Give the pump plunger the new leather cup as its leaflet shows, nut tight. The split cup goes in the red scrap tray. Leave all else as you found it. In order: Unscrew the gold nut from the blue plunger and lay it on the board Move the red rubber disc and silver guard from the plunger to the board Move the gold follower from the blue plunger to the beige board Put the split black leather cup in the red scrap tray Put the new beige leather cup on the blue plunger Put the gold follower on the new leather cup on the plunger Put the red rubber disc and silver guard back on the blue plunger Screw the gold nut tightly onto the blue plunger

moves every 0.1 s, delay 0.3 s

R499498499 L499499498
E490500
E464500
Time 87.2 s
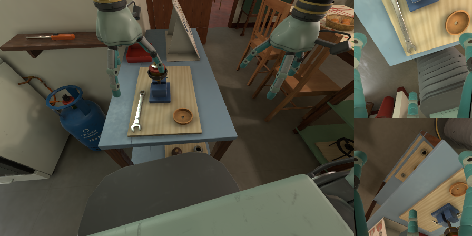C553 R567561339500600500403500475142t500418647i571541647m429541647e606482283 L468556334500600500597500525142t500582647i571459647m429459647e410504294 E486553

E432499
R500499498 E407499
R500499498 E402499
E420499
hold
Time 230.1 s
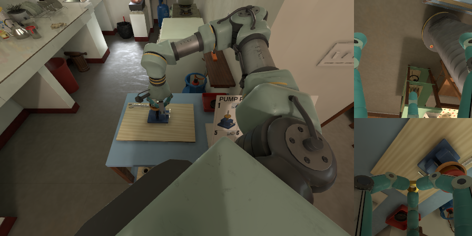C552 R480615357500600500476500597012t500486631i512507631m488507632e548537361 L392556267500600500574500567142t500582647i571459647m429459647e375509199 E459553

R491513521501489500500
R496509509
hold
hold
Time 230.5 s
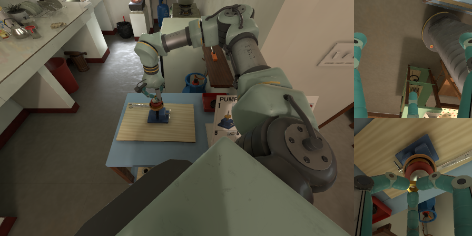C552 R473617373500600499452501588012t500486631i512507631m488507632e540537362 L392556267500600500574500567142t500582647i571459647m429459647e375509199 E459553

hold
Ri494496497m506496496
hold
hold
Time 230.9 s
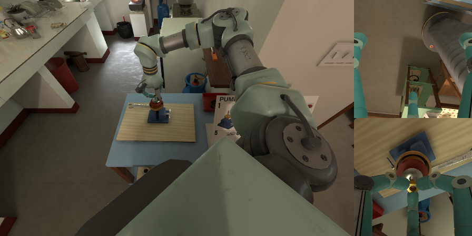C552 R472620376500600500448500586012t500486631i512507631m488507632e538539362 L392556267500600500574500567142t500582647i571459647m429459647e375509199 E459553

R501499498
R502500498
R502501498
R502502499
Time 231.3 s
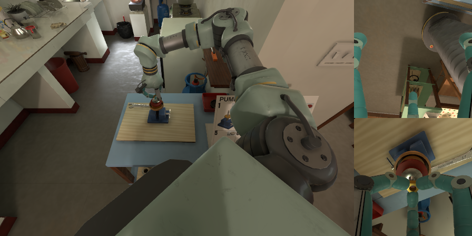C552 R472620376500600500448500586012t500486632i512507632m487507631e538539362 L392556267500600500574500567142t500582647i571459647m429459647e375509199 E459553

R502503499
R501503500
R501503499
R501502499
R501502499
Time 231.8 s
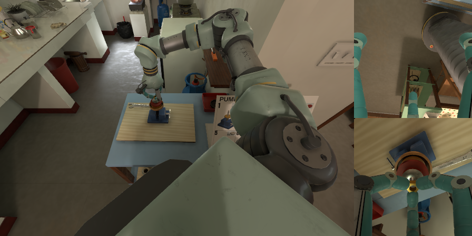C552 R472621376500600500448500586012t500486632i512507632m487507631e538539362 L392556267500600500574500567142t500582647i571459647m429459647e375509199 E459553

R501502499
R501502499
R500502499
hold
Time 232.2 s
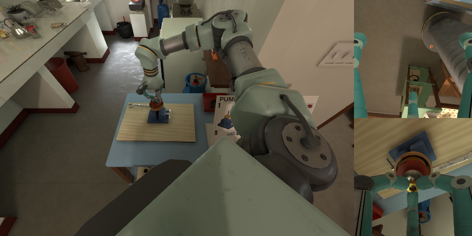C552 R472622376500600500448500586012t500486632i512507632m487507631e538540362 L392556267500600500574500567142t500582647i571459647m429459647e375509199 E459553

hold
hold
hold
R501499499500503500500
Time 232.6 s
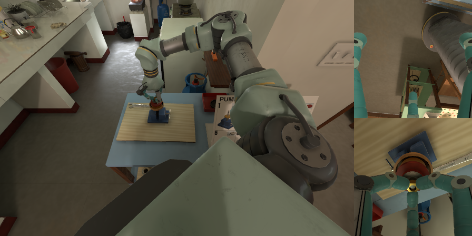C552 R472623376500600500448500586012t500485632i512507632m488507631e538541362 L392556267500600500574500567142t500582647i571459647m429459647e375509199 E459553

R501499500500522500500
R501499500500544500500
R501499500500563500500
R501499499500573500500
R501499499500577500500
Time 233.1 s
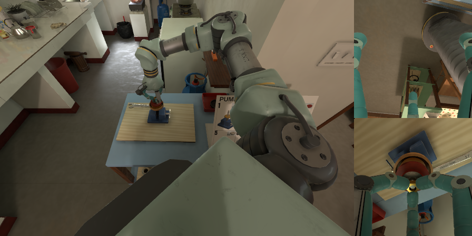C552 R472623376500600500456500590012t500485632i512506632m488507631e538541362 L392556267500600500574500567142t500582647i571459647m429459647e375509199 E459553

R501499499501578500500i494497496m505497497
R501499499501578500500
R501499499501578500500
R501499499500579500500
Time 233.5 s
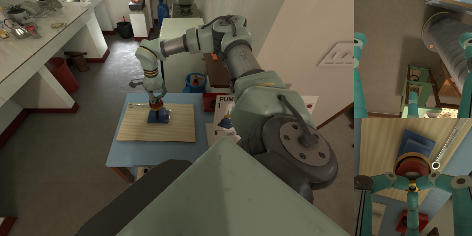C552 R472623376500600500527500596012t500485632i512506632m488507631e539543362 L392556267500600500574500567142t500582647i571459647m429459647e375509199 E459553

R500499499500579500500
R501499499500579500500
R501499499500579500500
R501499499500579500500
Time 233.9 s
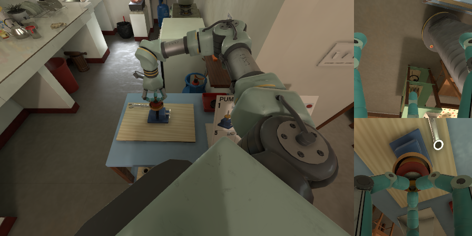C552 R473623376500600500588500548012t500485632i512506632m487507632e540546362 L392556267500600500574500567142t500582647i571459647m429459647e375509199 E459553

R501499500500579500500
R501499500500578500500
R501499500500578500500
R501499500500578500500
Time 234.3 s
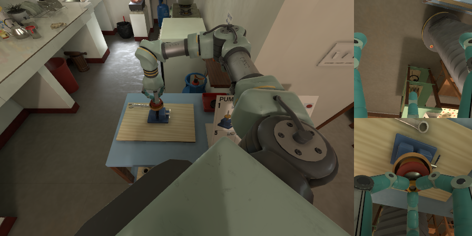C552 R473623376500600500595500469012t500485632i512506632m487507632e540549362 L392556267500600500574500567142t500582647i571459647m429459647e375509199 E459553

R501499500500579500500e497508500
R501499500500579500500
R501499500500579500500m505495496
R501499500500579500500
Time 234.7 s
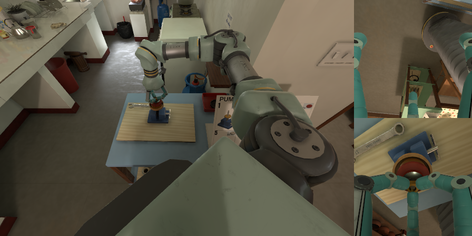C552 R473623376500600500544500410012t500486632i512507632m487507632e541553362 L392556267500600500574500567142t500582647i571459647m429459647e375509199 E459553

R501499500500579500500
R501499500500579500500
R501499500500579500500
R501499500500579500500
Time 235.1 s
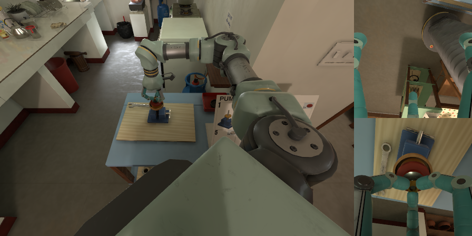C552 R472622376500600500465500406012t500486632i512507632m487507632e542555362 L392556267500600500574500567142t500582647i571459647m429459647e375508199 E459553

R501499500500575500500
R501499500500556500500
R501499500500534500500
hold
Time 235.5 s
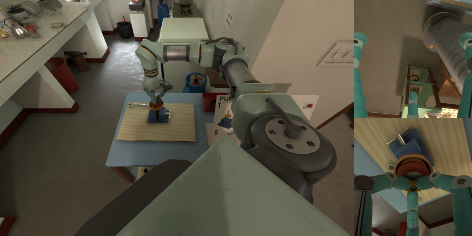C552 R472622376500600500408500461012t500486632i513507632m487507632e542559362 L392556267500600500574500567142t500582647i571459647m429459647e375508199 E459553

hold
hold
hold
Rt500502499i495497497m504497498
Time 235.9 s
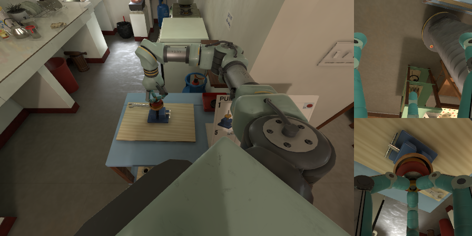C552 R472623376500600500400500499012t500486632i513507632m488507632e542562361 L392556267500600500574500567142t500582647i571459647m429459647e375508199 E459553

Rt500501500i498499499m501499499
Rt500499500i501500500m499500500
Rt500498500i502501500m498501500
Rt500497500i503502500m497502500
Rt500496500i503502500m496502500
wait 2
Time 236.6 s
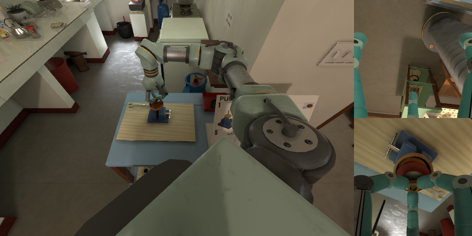C552 R472622376500600500400500499015t500484632i514507632m486507632e542562361 L392556267500600500574500567142t500582647i571459647m429459647e375508199 E459553

Rt500499500i501501500m499501500
Rt500499500i501501500
R500498498500496500500m499501501
R500498499500478500500t500499501
R500498498500456500500
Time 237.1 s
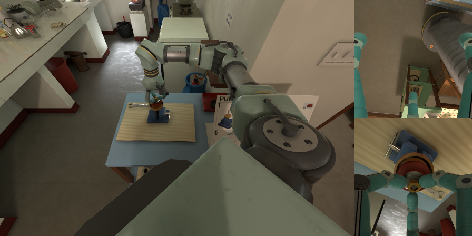C552 R472623376500600500400500499023t500480632i517510632m483509632e542562361 L392556267500600500574500567142t500582647i571459647m429459647e375508199 E459553

R500498498500437500500
R501498498500428500500
R501498499500424500500
R501498499500423500500
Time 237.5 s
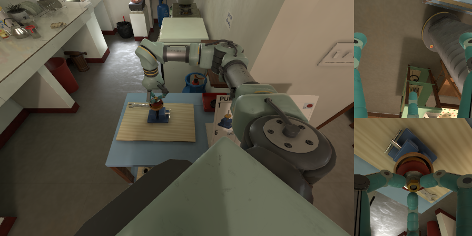C552 R472622376500600500403500475025t500479633i518510633m482510633e542561361 L392556267500600500574500567142t500582647i571459647m429459647e375508199 E459553

R501498499500422500500
R501499498500422500500
R501499498500422500500
R501499498500422500500
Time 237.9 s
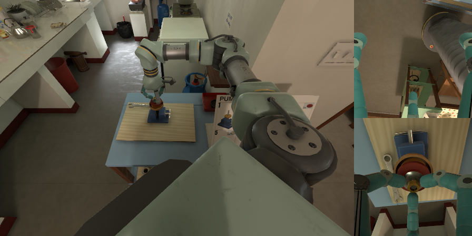C552 R472622376500600500439500420025t500479633i518510633m482510633e542557362 L392556267500600500574500567142t500582647i571459647m429459647e375508199 E459553

R500498498500421500500
R500498499500421500500
R500498499500421500500
R501498499500422500500
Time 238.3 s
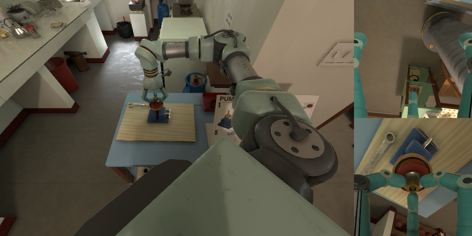C552 R472622375500600500515500401025t500479633i518510633m482510633e541553362 L392556267500600500574500567142t500582647i571459647m429459647e375508199 E459553

R501498499500422500500
R501498499500422501500
R501499498500422501500
R501499499500422500500
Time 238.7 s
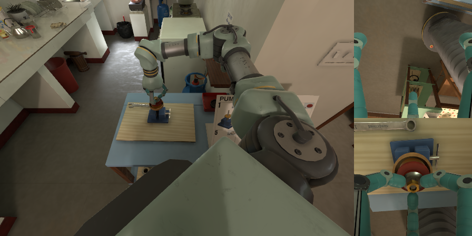C552 R472622375501600500587500451025t500479633i518510633m482510633e540549362 L392556267500600500574500567142t500582647i571459647m429459647e375508199 E459553

R502499499500422500500
R501498499500422500500
R501499499500422500500
R501499498500422500500
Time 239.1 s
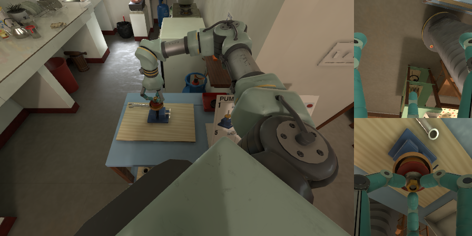C552 R473622375500600500596500529025t500479633i518510633m482510633e540546362 L392556267500600500574500567142t500582647i571459647m429459647e375508199 E459553

R501499498500422500500
R501499498500422500500
R501498499500422500500
R500498499500425500500
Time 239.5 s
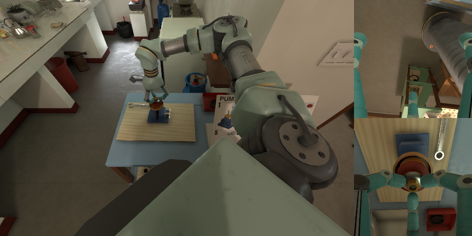C552 R473622376500600500546500589025t500479633i518510633m482510633e539543362 L392556267500600500574500567142t500582647i571459647m429459647e375508199 E459553

R501499499500444500500
R500499499500466500500
hold
hold
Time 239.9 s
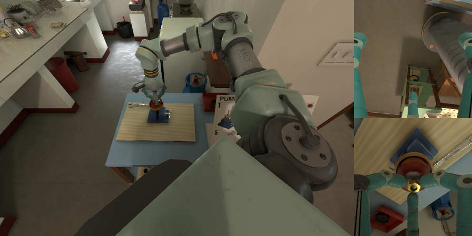C552 R473622375500600500469500595025t500479633i518510633m482510633e539541362 L392556267500600500574500567142t500582647i571459647m429459647e375508199 E459553

R501498499500498500500
hold
hold
hold
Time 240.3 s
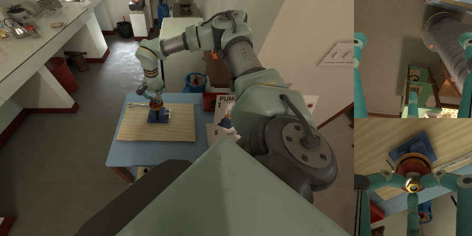C552 R472622375500600500451500587025t500479633i518510633m482510633e538540362 L392556267500600500574500567142t500582647i571459647m429459647e375508199 E459553

Rt500505500i496498500m504498500
Rm505498500
Rt500505500i496498500m505498500
Rt500504500i496498500m505497500
Rt500504500i496498500m504497500
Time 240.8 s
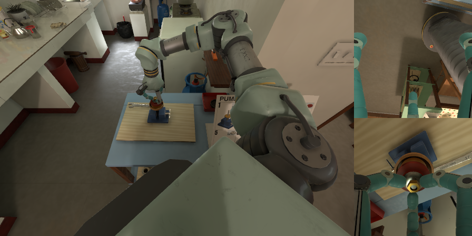C552 R472622376500600500450500587024t500480633i518510633m482510633e538540362 L392556267500600500574500567142t500582647i571459647m429459647e375508199 E459553

Rt500504500i500500499m500499500
Rt500501499i497499498m503498498
Rt500502497i494497496m506497495
R501499499500504500500t500504496i492495495m509495494
R501499499500522500500m508496494
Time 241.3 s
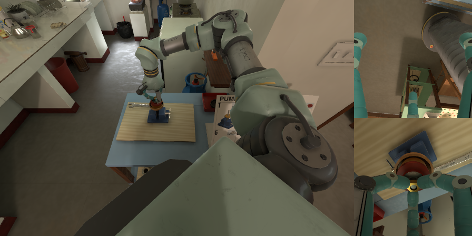C552 R472622376500600500450500587014t500486634i514508633m487508634e538540362 L392556267500600500574500567142t500582647i571459647m429459647e375508199 E459553

R501499498500544500500m507496495
R501499498500563500500
R501498498500573500500
R501498498500577500500
R501498498500578500500
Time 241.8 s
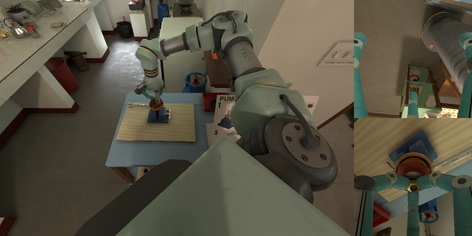C552 R473622375500600500464500593012t500486632i513507632m488507632e539541362 L392556267500600500574500567142t500582647i571459647m429459647e375508199 E459553

R501498499501578500500
R501498499501578500500
R501498499501578500500
R501498499500578500500
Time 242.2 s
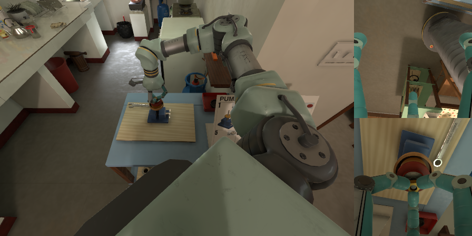C552 R473622375500600500538500592012t500486632i514507632m489507632e540543362 L392556267500600500574500567142t500582647i571459647m429459647e375508199 E459553

R501498499500578500500
R501498499500579500500
R501498499500579500500
R501498499500579500500i492498495m506496496e497509500
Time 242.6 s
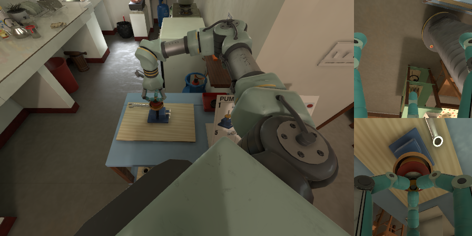C552 R473622375500600500593500537012t500486632i514507632m489507632e540546362 L392556267500600500574500567142t500582647i571459647m429459647e375508199 E459553

R501498499500578500500
R501498499500578500500
R501498499501578500500
R502498499500578500500
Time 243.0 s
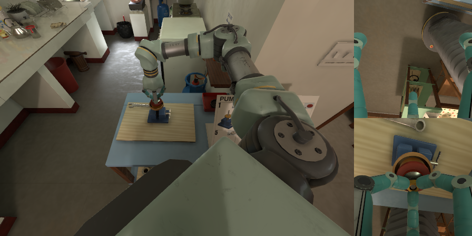C552 R473623375500600500591500458012t500486632i513506632m488507632e541549362 L392556267500600500574500567142t500582647i571459647m429459647e375508199 E459553

R502498499500579500500
R502498498500579500500
R502498498500579500500
R502498498500578500500
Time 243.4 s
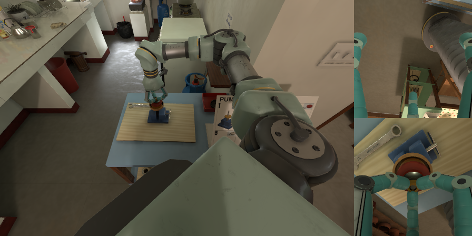C552 R472623375500600500534500406012t500486632i513507632m488506633e541553362 L392556267500600500574500567142t500582647i571459647m429459647e375509199 E459553

R501497498500578500500i494497496
R501497498500578500500
R501497498500578500500
R501497498500575500500
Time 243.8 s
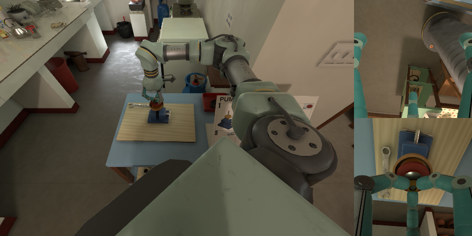C552 R473623375500600500464500407012t500486632i512507632m487506633e542557362 L392556267500600500574500567142t500582647i571459647m429459647e375509199 E459553

R501497498500556500500
R501497498500534500500
hold
hold
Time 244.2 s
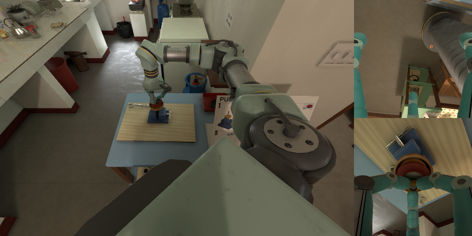C552 R473623375500600500405500470012t500486632i512508632m487507633e542561361 L392556267500600500574500567142t500582647i571459647m429459647e375509199 E459553

hold
hold
Rt500503498i496497497m506497496
Rt500501499i498499499m502499499
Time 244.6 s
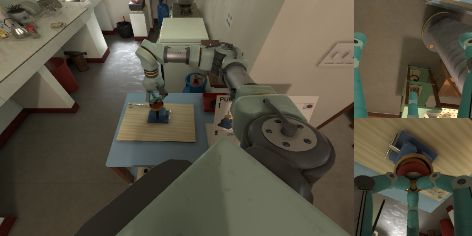C552 R473623375500600500400500499012t500486632i512508632m487507633e542563361 L392556267500600500574500567142t500582647i571459647m429459647e375509199 E459553

Rt500499500i501500500m499500500
Rt500498500i502501500m498501500
Rt500496500i503502500m497501500
Rt500495500i504502500m497502499
Rt500495500m496502499
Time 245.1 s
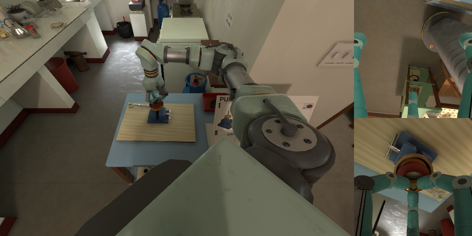C552 R473623375500600500400500499015t500485632i513508633m486508634e542563361 L392556267500600500574500567142t500582647i571459647m429459647e375509199 E459553

Rm497502499
hold
hold
R501499499500497500500
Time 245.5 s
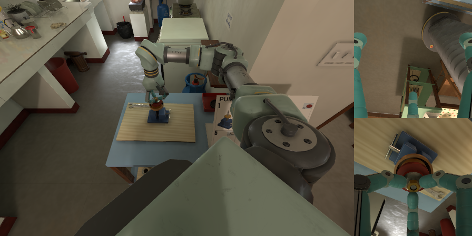C552 R472623375500600500400500499024t500480632i517510633m483510633e542563361 L392556267500600500574500567142t500582647i571459647m429459647e375509199 E459553

R501499499500478500500
R501499499500456500500m501500500
R501499499500437500500
R501499499500428500500
R500499499500424500500
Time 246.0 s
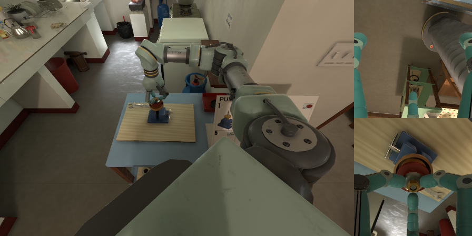C552 R472623375500600500400500495026t500479632i518510633m481511632e542562361 L392556267500600500574500567142t500582647i571459647m429459647e375509199 E459553

R500499499500423500500
R500499499500422500500
R500498499500422500500
R500498499500422500500
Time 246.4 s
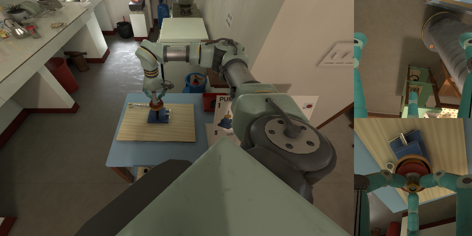C552 R473623375500600500419500442025t500479632i518510633m482511632e542559362 L392556267500600500574500567142t500582647i571459647m429459647e375509199 E459553

R501498499500422501500
R501499499500422501500
R501499498500422500500
R501499499500422500500
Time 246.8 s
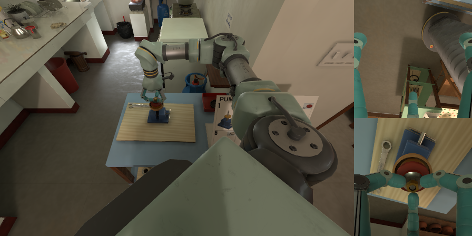C552 R472623375501600500485500401025t500479632i518510633m482511632e541555362 L392556267500600500574500567142t500582647i571459647m429459647e375509199 E459553

R500498498500422500500
R500498499500422500500
R501498498500422500500
R501498499500422500500
